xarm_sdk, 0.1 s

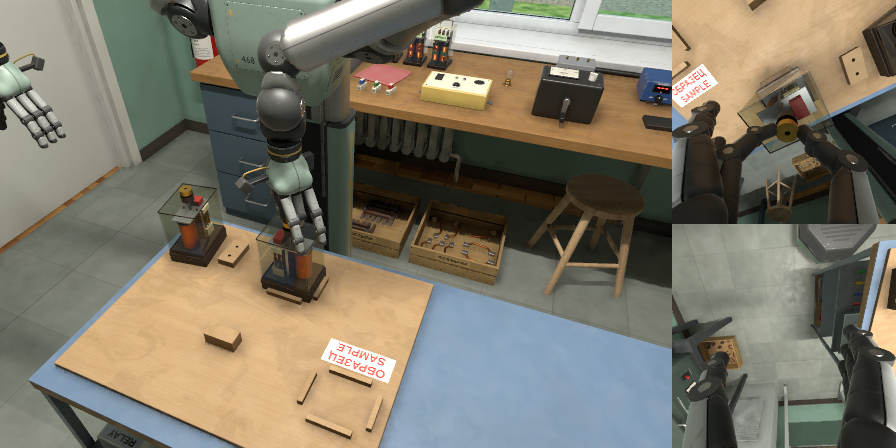R 495 -404 270, 0 0 -100, 0 100 0, 126, tips 0 -75 145, 23 74 147, 0 74 147, -23 74 147. L 464 211 189, 0 0 -100, -56 -83 0, 20, tips 0 23 145, 23 -78 145, 0 -14 146, -23 -78 145. Base. Camera 1070 558 755, -71 -30 -64, -38 92 0
right.set_servo_cartesian([495.2, -404.4, 269.5, 179.9, -0.1, 180.0])
right.set_gripper_position(850)
right.move_thumb(0.0, -75.3, 145.1)
right.move_index(23.0, 73.6, 146.7)
right.move_middle(0.0, 73.6, 146.7)
right.move_ring(-23.0, 73.6, 146.7)
left.set_servo_cartesian([463.8, 210.6, 188.8, 180.0, 0.1, -34.0])
left.set_gripper_position(132)
left.move_thumb(0.0, 23.4, 144.6)
left.move_index(23.0, -78.2, 145.2)
left.move_middle(0.0, -13.8, 146.3)
left.move_ring(-23.0, -78.2, 145.1)
base.move(0.0, 0.0, 0.0)

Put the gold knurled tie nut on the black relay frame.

right.set_servo_cartesian([495.3, -404.5, 269.4, 180.0, -0.1, 180.0])
left.set_servo_cartesian([465.4, 209.4, 188.9, 180.0, 0.2, -55.2])
left.set_gripper_position(31)
left.move_thumb(0.0, 6.8, 138.7)
left.move_index(23.0, -78.4, 145.1)
left.move_middle(0.0, 12.2, 133.3)
left.move_ring(-23.0, -78.9, 145.0)
base.move(-0.1, 0.2, 0.0)
